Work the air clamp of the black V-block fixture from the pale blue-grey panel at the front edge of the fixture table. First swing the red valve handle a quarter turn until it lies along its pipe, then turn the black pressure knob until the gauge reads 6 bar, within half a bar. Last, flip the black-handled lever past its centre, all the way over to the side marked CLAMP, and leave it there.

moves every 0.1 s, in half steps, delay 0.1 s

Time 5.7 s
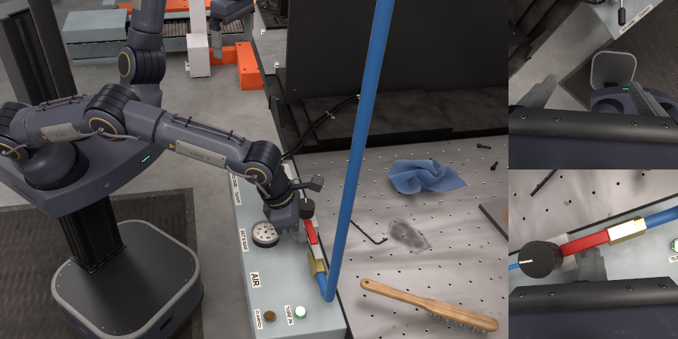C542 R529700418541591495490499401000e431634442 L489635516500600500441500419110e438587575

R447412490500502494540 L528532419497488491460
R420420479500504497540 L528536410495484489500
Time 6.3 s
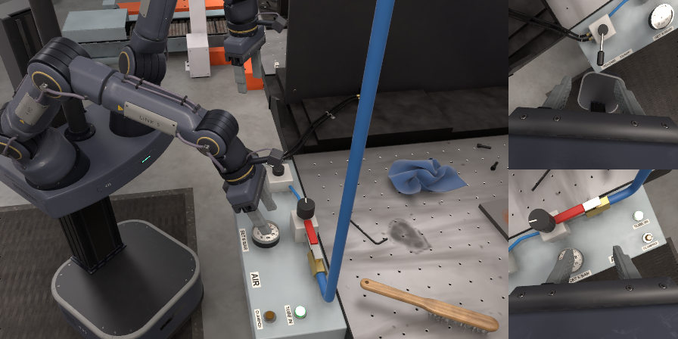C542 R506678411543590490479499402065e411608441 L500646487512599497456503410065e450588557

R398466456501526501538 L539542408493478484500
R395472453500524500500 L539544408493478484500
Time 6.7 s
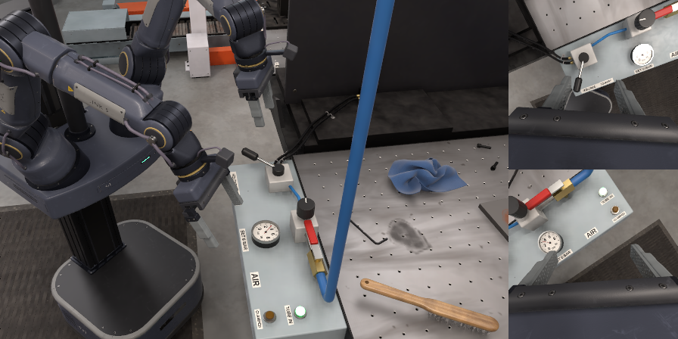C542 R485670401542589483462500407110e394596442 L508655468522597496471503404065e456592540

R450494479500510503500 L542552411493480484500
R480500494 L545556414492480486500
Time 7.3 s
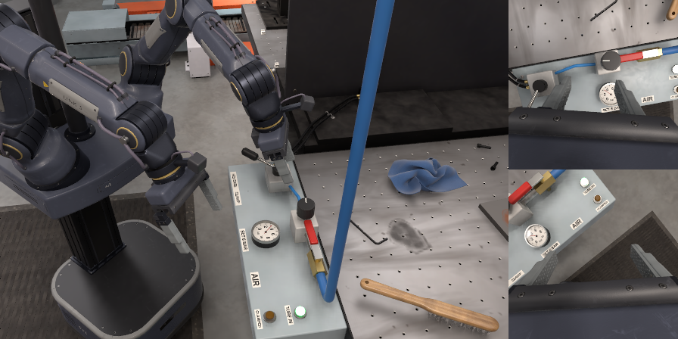C542 R476669397539590481457500410110e387593443 L522673440536593497490500401065e463607513

L541580462
L536574477497500497500
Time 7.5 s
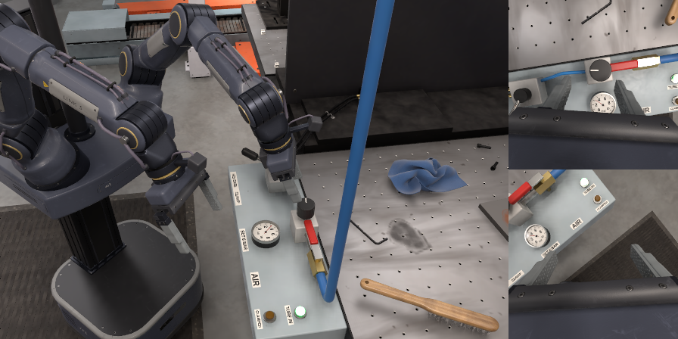C542 R476669397539590481457500410110e387593443 L527681435536593497491501400065e465615505

L526560489
L517548498
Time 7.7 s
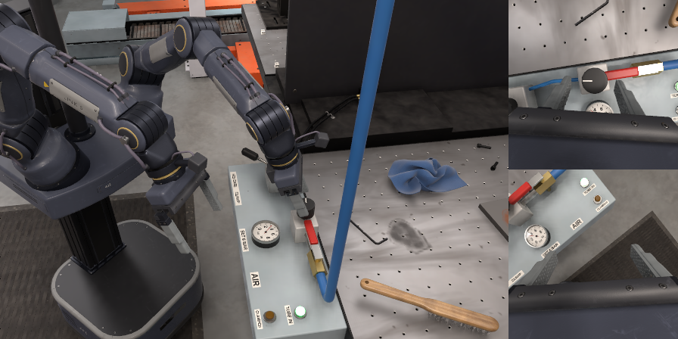C542 R476669397539590481457500410110e387593443 L530689432537593497491500400065e467621501

L508526500
hold
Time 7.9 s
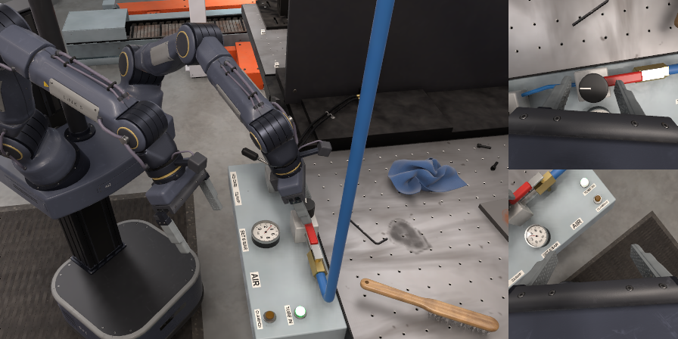C542 R476669397539590481457500410110e387593443 L532693432537593497491500400065e469624500

L500500503
hold
hold
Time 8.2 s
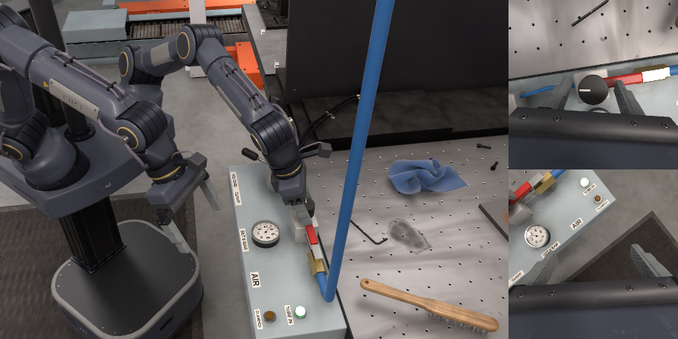C542 R476669397539590481457500410110e387593443 L532693432538593496491500400065e469625500

hold
L498502504
R497502503 L497502506
hold
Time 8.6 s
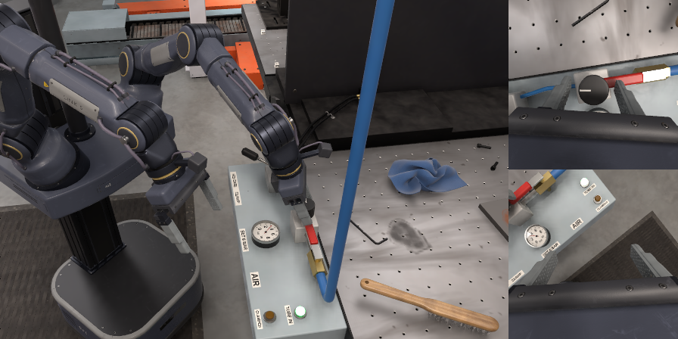C542 R476669397539590481457500410110e387593443 L532694432537593496491500400065e469625500

hold
hold
L499500501500500500460
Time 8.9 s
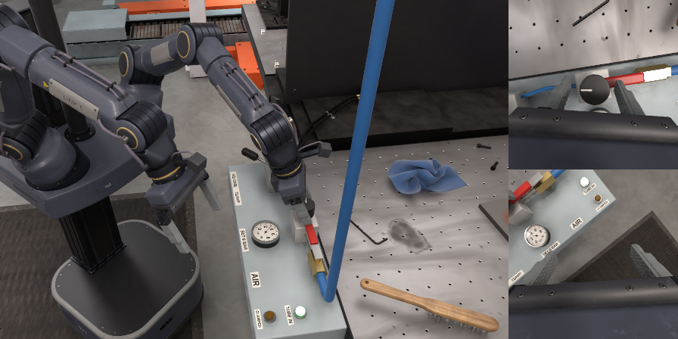C542 R476669397539590481457500410110e387593443 L532694433538593496491500400065e469624500

L499500501500500500460
L499500501500500500460
hold
L497502503
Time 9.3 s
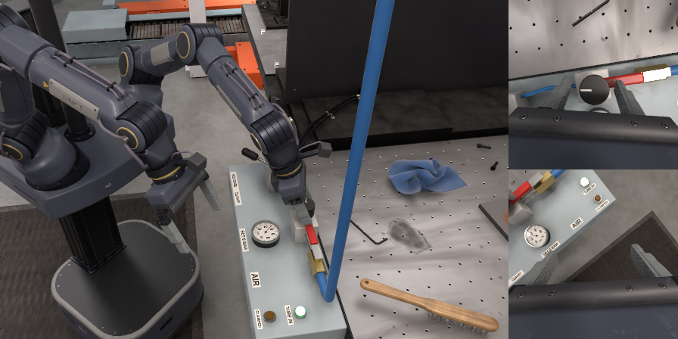C542 R476669397539590481457500410110e387593443 L532693432537593496491500400065e469625500

L497502503500500500460
L498500504500500500460
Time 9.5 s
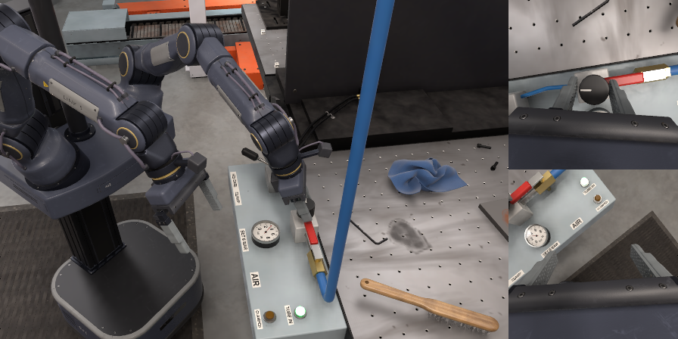C542 R476669397539590481457500410110e386593443 L532694432537593496491500400040e469625500

R498500504
L498500504500506500500
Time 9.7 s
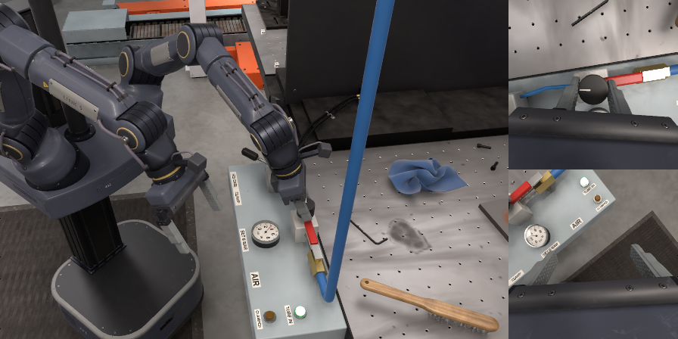C542 R476669397539590481457500410110e386593443 L532694432537593496491500400040e469625500

L499500501500516500500
L499500501500526500500
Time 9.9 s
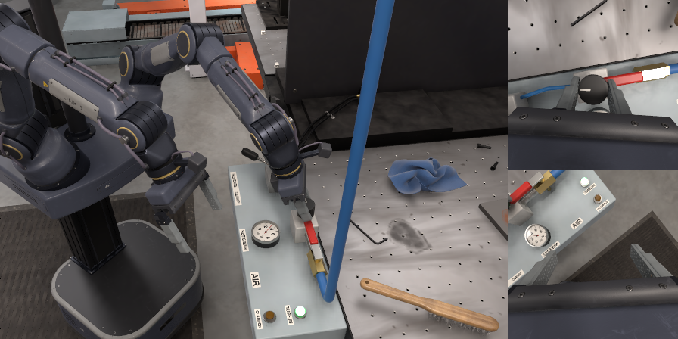C542 R476669397539590481457500410110e386593443 L532694432537593496489500401040e469624500

L497500500500532500500
L497502500500536500500
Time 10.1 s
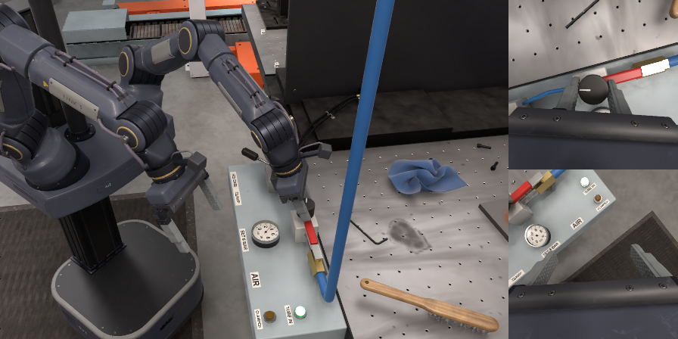C542 R476669397539590481457500410110e386593443 L532694432537593491478500402040e470623502

L497502500500538500500
L497502500500538500500
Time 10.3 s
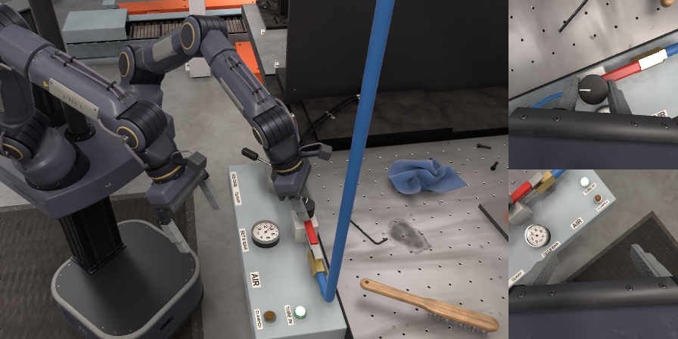C542 R476669397539590481457500410110e386593443 L532694432535593487465500406040e471622504

L497502500500538500500
L496502501500538500500
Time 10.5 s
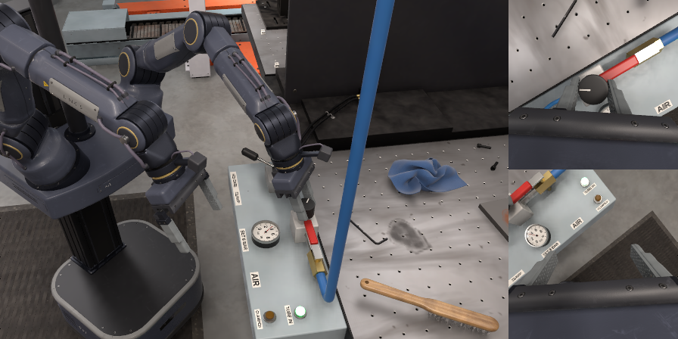C542 R476669397539590481457500410110e387593443 L532693432533593482452500412040e473621507

L496502501500538500500
L496502501500536500500
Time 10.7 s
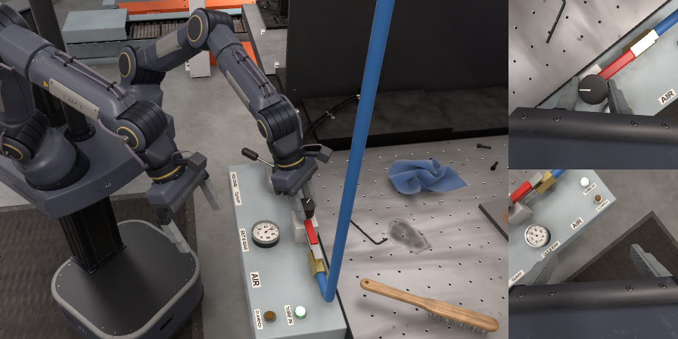C542 R476669397539590481457500410110e387593443 L532693431530593478440500420040e474621510

L496502501500538500500
L496502501500538500500
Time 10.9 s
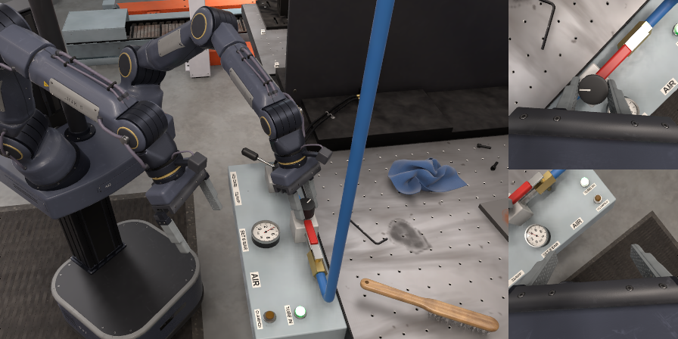C542 R476669397539590481457500410110e387593443 L531693431527593474430500428040e476621512

L496502501500538500500
L496502501500536500500
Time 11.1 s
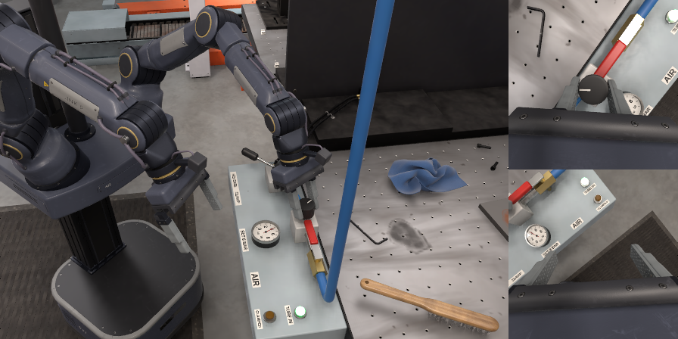C542 R476669397539590481457500410110e386593443 L531693431523593470421500439040e478621514

L496502501500538500500
L496502501500536500500
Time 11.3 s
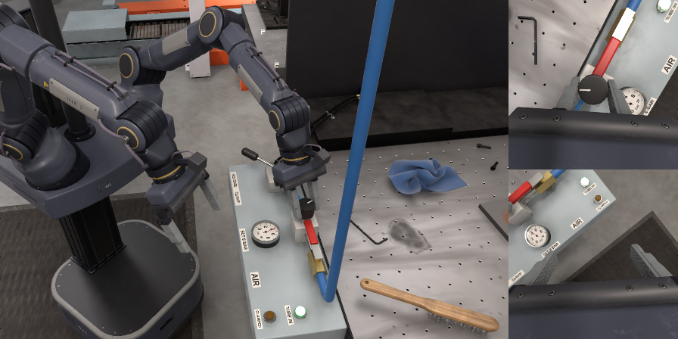C542 R476669397539590481457500410110e386593443 L531693431519593467413500450040e480623516

L496502501500536500500
L494502503500536500500
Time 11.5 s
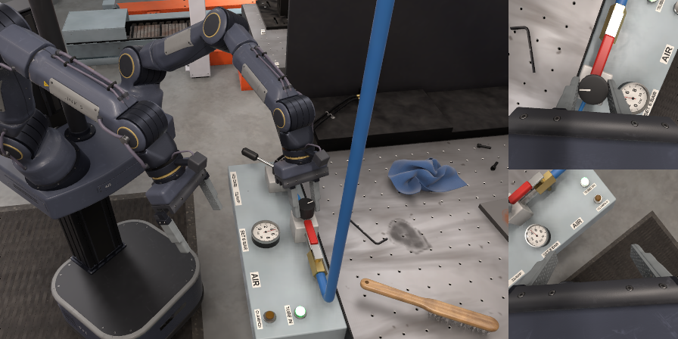C542 R476669397539590481457500410110e386593443 L531693431514593465407500462040e482624517

L494502503500538500500
L494502503500534500500
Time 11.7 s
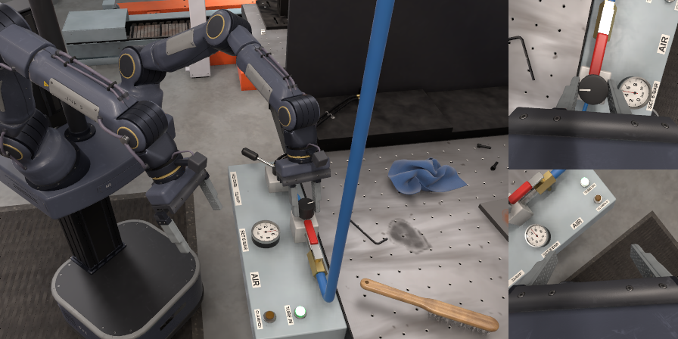C542 R476669397539590481457500410110e386593443 L531693431509593463403500475040e484626518

L494502503500528500500
L494502503500520500500
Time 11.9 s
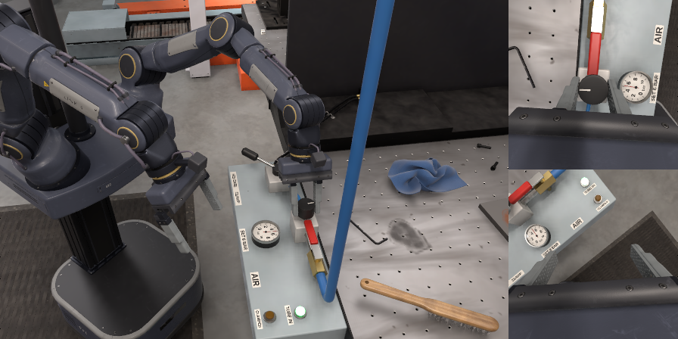C542 R476669397539590481457500410110e386593443 L531693431505593463401500487040e486628519

hold
hold
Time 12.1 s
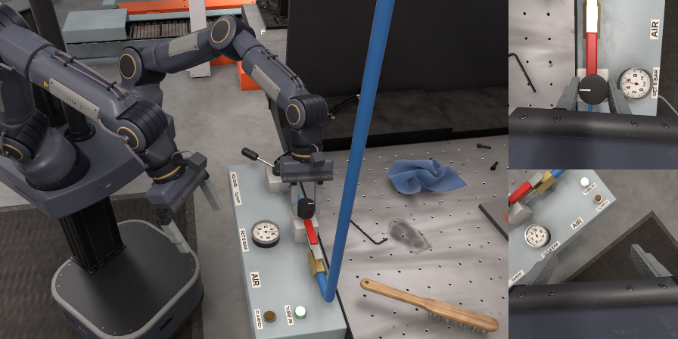C542 R476669397539590481457500410110e386593443 L531693431503593462400500493040e487630519

hold
hold
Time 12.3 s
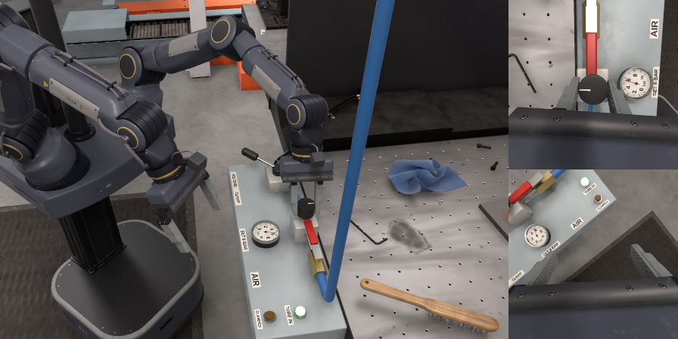C542 R476669397539590481457500410110e386593443 L531693431503593462400500493040e487630519

hold
hold
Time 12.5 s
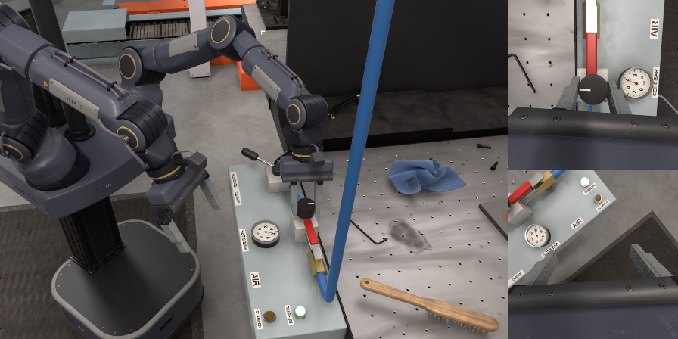C542 R476669397539590481457500410110e386593443 L531693431503593462400500493040e487630519

hold
hold
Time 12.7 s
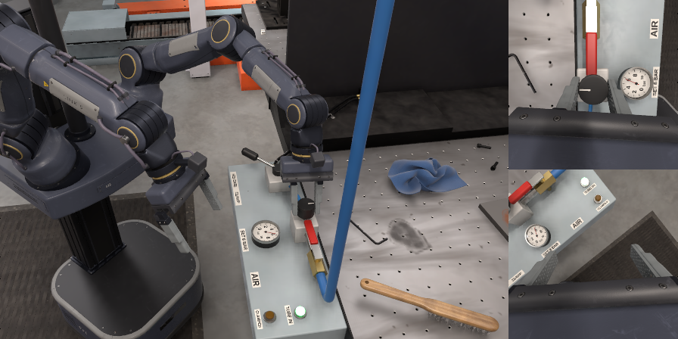C542 R476669397539590481457500410110e386593443 L531693431503593462400500493040e487630519

hold
hold
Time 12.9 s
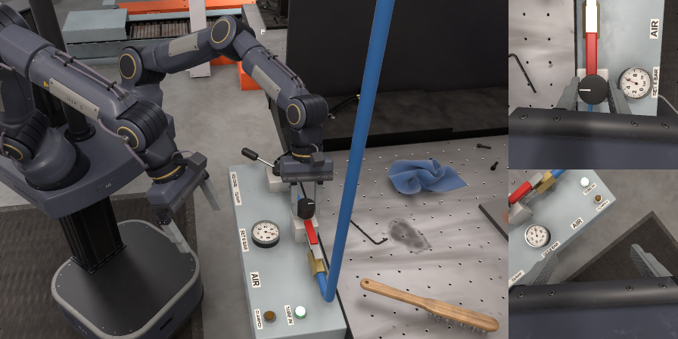C542 R476669397539590481457500410110e386593443 L531693431503593462400500493040e487630519

hold
L496502504500500500530
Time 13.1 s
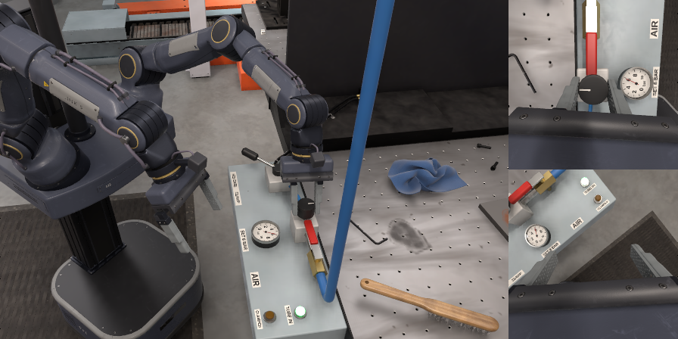C542 R476669397539590481457500410110e386593443 L531693431503593462400500493040e487630519

hold
hold
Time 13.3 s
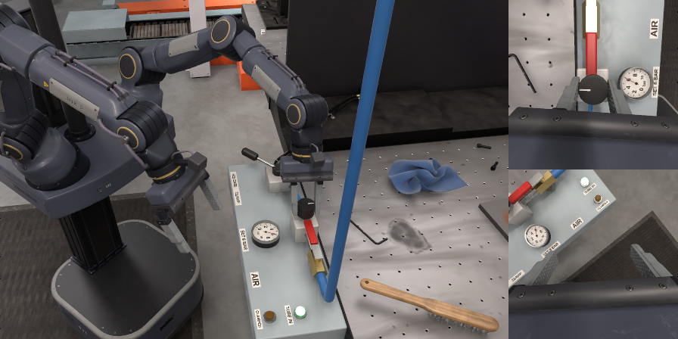C542 R476669397539590481457500410110e386593443 L531693431502593462400500494040e487630519

hold
hold
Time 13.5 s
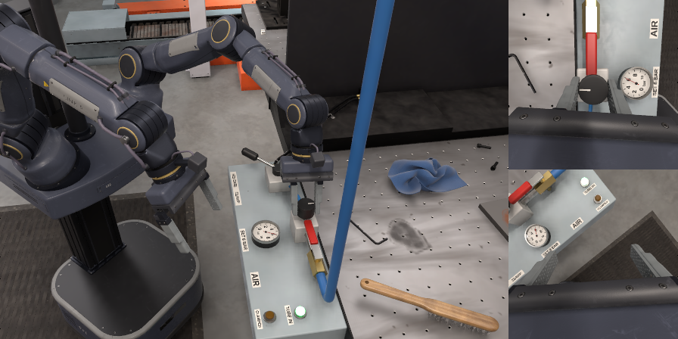C542 R476669397539590481457500410110e386593443 L531693431502593462400500494040e487630519

hold
L499500501
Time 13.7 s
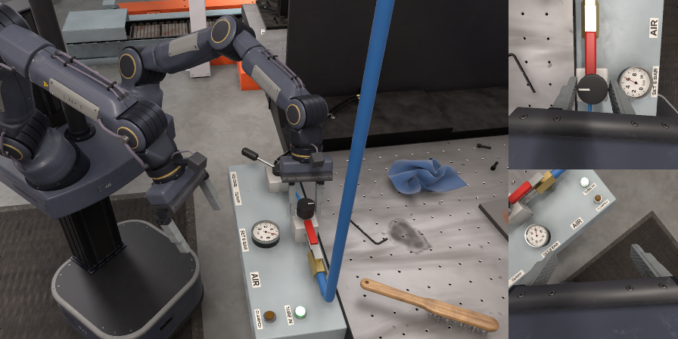C542 R476669397539590481457500410110e386593443 L530694431502593462400500494054e487630519

hold
hold
